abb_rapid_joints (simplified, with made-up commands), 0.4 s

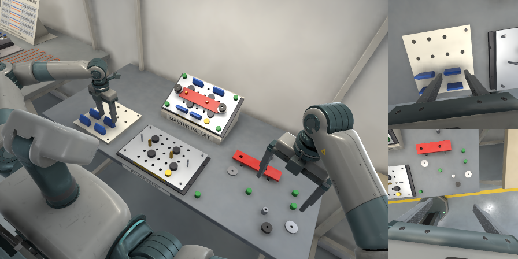R joints 149 69 -111 114 -57 112 -118, 402 -421 313, 0 0 -100, -25 -97 0, 128. L joints 99 68 -92 120 96 -94 52, 493 382 73, 0 0 -100, 0 -100 0, 70. Torso joints 623. Base. Camera -45 -347 867, 64 31 -71, 52 -85 9
T_ROB_R: MoveAbsJ [148.8,69.0,-111.2,114.4,-57.0,112.4,-117.5], v10, fine, tool0;
T_ROB_R: g_MoveTo 128.0;
T_ROB_L: MoveAbsJ [99.2,68.3,-92.1,119.9,96.0,-93.9,51.7], v10, fine, tool0;
T_ROB_L: g_MoveTo 70.3;
Set_torso [622.7];
Set_base [0.0,0.0,0.0];

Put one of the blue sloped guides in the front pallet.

T_ROB_L: MoveAbsJ [96.2,68.5,-93.1,120.2,93.2,-91.3,51.7], v80, fine, tool0;
